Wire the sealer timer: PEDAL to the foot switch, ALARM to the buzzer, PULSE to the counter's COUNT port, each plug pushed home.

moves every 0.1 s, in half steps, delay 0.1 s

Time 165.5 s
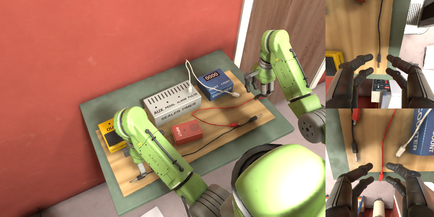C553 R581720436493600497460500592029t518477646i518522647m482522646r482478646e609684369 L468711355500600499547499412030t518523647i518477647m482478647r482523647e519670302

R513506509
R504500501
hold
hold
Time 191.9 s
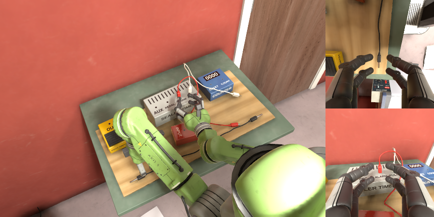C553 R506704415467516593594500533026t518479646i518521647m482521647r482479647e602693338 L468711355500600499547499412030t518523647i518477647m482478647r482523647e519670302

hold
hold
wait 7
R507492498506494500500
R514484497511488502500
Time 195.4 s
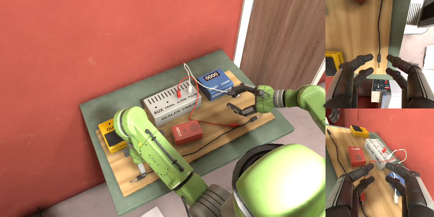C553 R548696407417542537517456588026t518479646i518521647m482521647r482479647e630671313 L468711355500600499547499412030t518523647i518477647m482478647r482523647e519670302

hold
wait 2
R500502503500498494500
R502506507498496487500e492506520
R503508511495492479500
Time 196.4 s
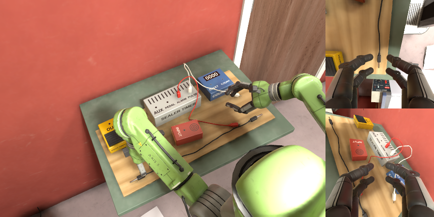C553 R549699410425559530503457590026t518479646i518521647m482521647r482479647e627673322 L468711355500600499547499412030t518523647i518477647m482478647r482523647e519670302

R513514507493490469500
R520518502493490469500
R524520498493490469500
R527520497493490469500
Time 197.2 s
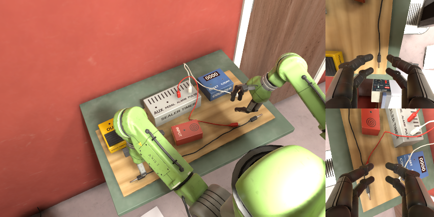C553 R559709411458590513472474592026t518479646i518521647m482521647r482479647e620667337 L468711355500600499547499412030t518523647i518477647m482478647r482523647e519670302

R522530496494490468500
R524536495494490468500
R525540493493490469500
R525540490493492469500
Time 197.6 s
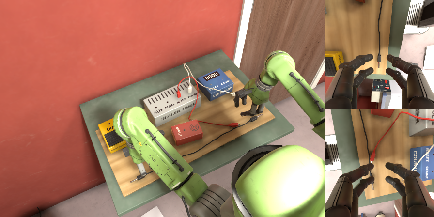C553 R563715411477597506462485591026t518479646i518521647m482521647r482479647e617666341 L468711355500600499547499412030t518523647i518477647m482478647r482523647e519670302

R522538488495492471500
R517528491495494479500
R511518494497496486500
R507508498
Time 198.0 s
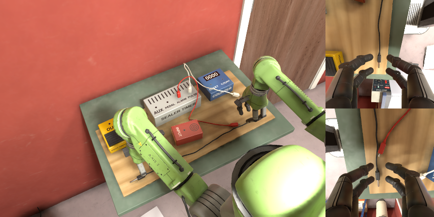C553 R569724409498600500454499589026t518479646i518521647m482521647r482479647e614667345 L468711355500600499547499412030t518523647i518477647m482478647r482523647e519670302

R503502500
hold
hold
hold
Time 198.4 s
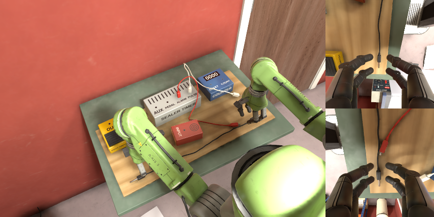C553 R569725409500600500454500589026t518479646i518521647m482521647r482479647e613667345 L468711355500600499547499412030t518523647i518477647m482478647r482523647e519670302

hold
R501504496
R501510496
R503518497e500520500 Le499498501
R504522498
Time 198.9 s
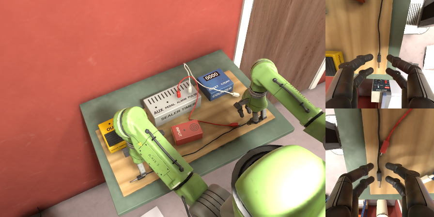C553 R569726408499600500454499589026t518479646i518521647m482521647r482479647e614667345 L468711355500600499547499412030t518523647i518477647m482478647r482523647e519670302

R503524497
R501522496
R501516496
R501510499
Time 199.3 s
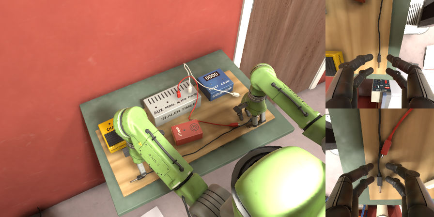C553 R570732408500600500454500589026t518479646i518521647m482521647r482479647e614671344 L468711355500600499547499412030t518523647i518477647m482478647r482523647e519670302

hold
R501504499
Rr500501500
hold
Rt500502500i500498500m500498500r500503500
R503506500t500503499i500495498m500495498r500505498
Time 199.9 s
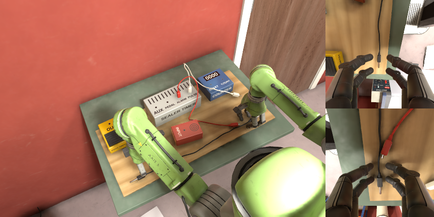C553 R570732408500600500454499589025t518480646i518521647m482521647r482478647e614671345 L468711355500600499547499412030t518523647i518477647m482478647r482523647e519670302

Rt500508498i500487496m500487496r500513496
R503506500t500516494i500475490m500476490r500526490
Rt500524488i500467482m500467482r500535482
Rt500521488i500472483m500468481r500533481
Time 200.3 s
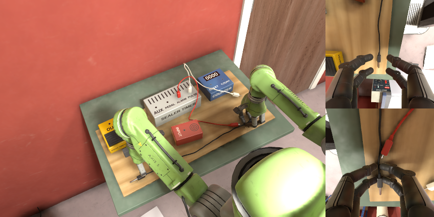C553 R570733408500600500454500589000t518491643i518504641m482511643r482487644e614671345 L468711355500600499547499412030t518523647i518477647m482478647r482523647e519670302

Rt500520489i500475484m500467480r500534480
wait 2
Rt500520489i500475484r500534480
Rm500467480
Ri500474484
Rt500521488r500535480
Ri500474483 L501500499
Rm500466480 L504508498
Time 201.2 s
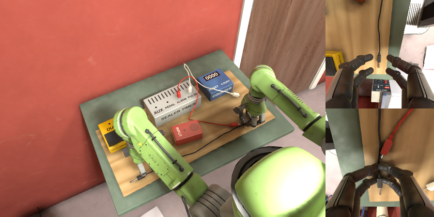C553 R570733408500600500454499589000t518491644i518504642m482511644r482488644e614671345 L468711355500600499547499412030t518523647i518477647m482478647r482523647e519670302

Rr500535479 L504518498499500501500t500499500i500501500
L503532500499500504500r500499500
L501544501497500506500t500498500i500502500m500501500r500498500
L501548501497500506500t500496499i500505499m500505499r500495499
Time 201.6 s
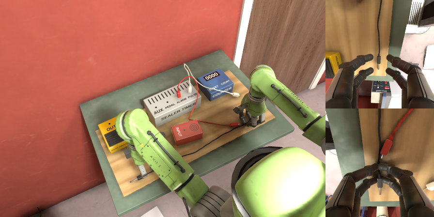C553 R570733408500600500454499589000t518491644i518504642m482511644r482488644e614671345 L468715355499600499547499412029t518522647i518478647m482478647r482523647e520672302

L504546501499500504500t500499500i500501500m500501500r500499500
L506544500
L506542500500500503500
L503532500
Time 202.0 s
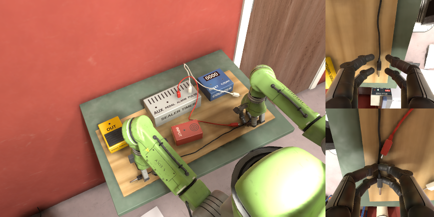C553 R570733408500600500454499589000t518491644i518504642m482511644r482488644e614671344 L469727355496600497547499412025t518520647i518480647m482479646r482521646e522679301

L500520500
L500508500
hold
hold
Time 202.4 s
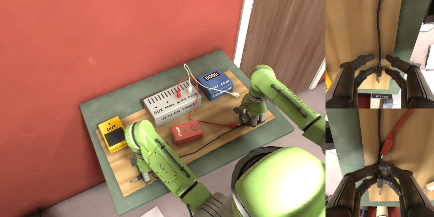C553 R570733408500600500454499589000t518491644i518504642m482511644r482488644e614671345 L469731356495600497547500412025t518520647i518479647m482479646r482521646e522680301

L501504499
L501508499
L499508499
L500508497
